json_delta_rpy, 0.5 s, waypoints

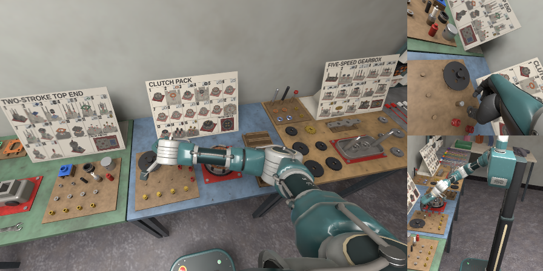R 516 64 890, 13 -20 -97, 83 56 -1, 13, tips 15 27 124, 15 67 125, 7 43 74, -10 40 66, -21 39 59. Base. Head -11 53. Camera 126 -17 1528, 59 -11 -80, -19 -98 0

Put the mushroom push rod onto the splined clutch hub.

{"arm": {"position": {"x": 2.5, "y": -2.7, "z": -11.2}, "rotation": {"roll": 11.2, "pitch": 6.9, "yaw": 11.9}, "grip": 0.14, "index": {"index_x": -0.1, "index_y": -0.2, "index_z": -0.1}, "middle": {"middle_x": -0.1, "middle_y": 0.1, "middle_z": 0.2}, "ring": {"ring_x": -0.1, "ring_y": 0.0, "ring_z": -0.4}, "little": {"little_x": -0.7, "little_y": 0.2, "little_z": -0.5}}, "base": {"forward": 0.2, "left": 0.2, "turn_left": 0.0}, "head": {"pan": -0.6, "tilt": -0.4}}
